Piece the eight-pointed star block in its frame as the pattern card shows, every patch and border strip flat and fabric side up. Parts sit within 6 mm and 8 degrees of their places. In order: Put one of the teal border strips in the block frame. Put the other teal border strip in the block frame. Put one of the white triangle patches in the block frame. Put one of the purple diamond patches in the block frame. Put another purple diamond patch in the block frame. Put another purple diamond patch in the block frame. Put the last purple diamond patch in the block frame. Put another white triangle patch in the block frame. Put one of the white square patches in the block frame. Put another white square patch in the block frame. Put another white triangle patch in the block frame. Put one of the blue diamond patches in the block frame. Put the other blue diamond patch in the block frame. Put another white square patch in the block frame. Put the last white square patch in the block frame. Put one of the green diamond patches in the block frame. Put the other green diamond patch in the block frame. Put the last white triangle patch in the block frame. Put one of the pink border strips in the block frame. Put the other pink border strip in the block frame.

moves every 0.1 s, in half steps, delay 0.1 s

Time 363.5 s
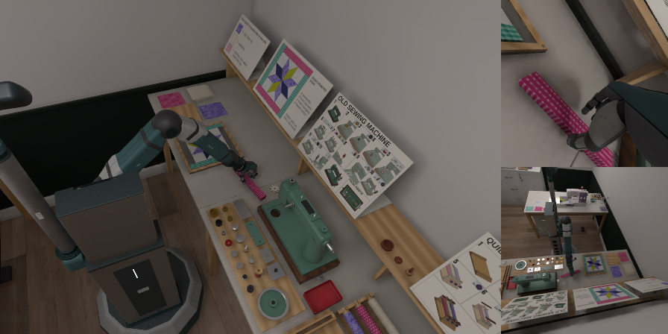C549 R521803495509599488579500562027t515517625i515576625m506543574e445684454

R499508498
R500506500
R500504500
hold
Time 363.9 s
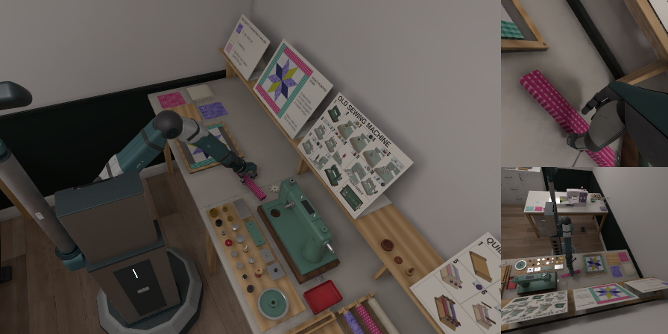C549 R521804495509599489579500562027t515517625i515576625m506543574e445685455

hold
hold
R499502498
Rt500506500i500495500
hold
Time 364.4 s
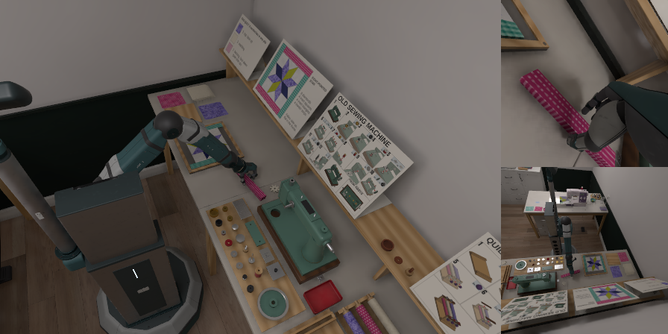C549 R521805495509599488579500562025t515518625i515575625m506543574e445685455

Rt500506500i500495500
Rt500505500i500495500
Rt500505500
Rt500505500i500495500
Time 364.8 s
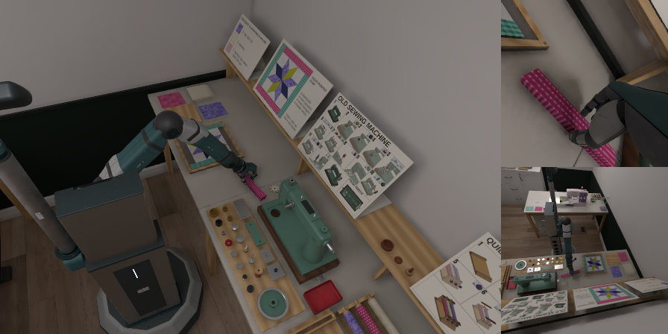C549 R521805495509599488579500562016t515525625i515569625m507543574e445685455

Rt500502499i500498499
Rt500503499i500496499m500500498
Rm500500497
Rt500505499i500495499m500500497
Rm500500497
hold
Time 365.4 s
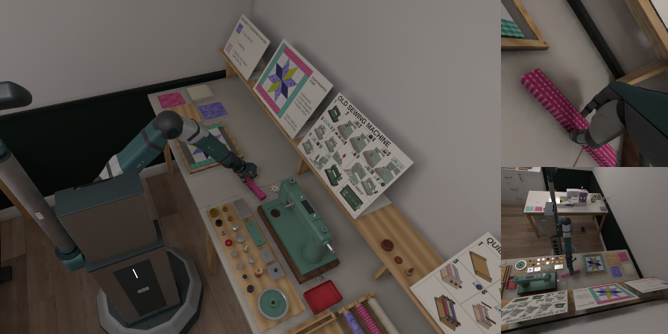C549 R521805495509599488579500562015t515526624i515568625m507543570e445685455

R500498500
R498496501
R498494501m500500499
R500494500
R500494500
